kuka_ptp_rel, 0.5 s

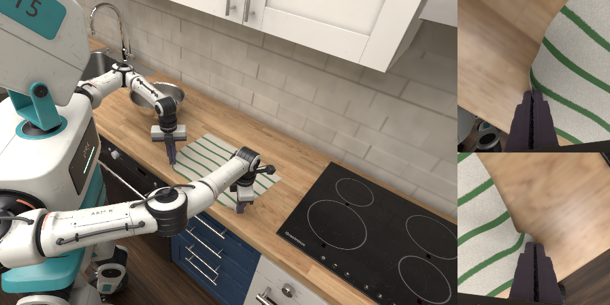R joints 91 -7 -102 41 -80 77 -132, 588 37 14, 6 7 -100, -2 -100 -7, 2. L joints 63 75 -69 132 79 -89 -35, 342 296 14, 7 -1 -100, 100 -2 7, 2. Torso joints 392. Camera 388 -558 795, 16 75 -64, 99 -12 11

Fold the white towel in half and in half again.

R: PTP_REL {A1 5.45, A2 8.04, A3 -0.70, A4 16.23, A5 1.33, A6 1.03, A7 15.01}
R: GRIP(4.9)
L: PTP_REL {A1 6.18, A2 -2.24, A3 -0.12, A4 5.62, A5 4.96, A6 -5.57, A7 14.80}
L: GRIP(0.0)
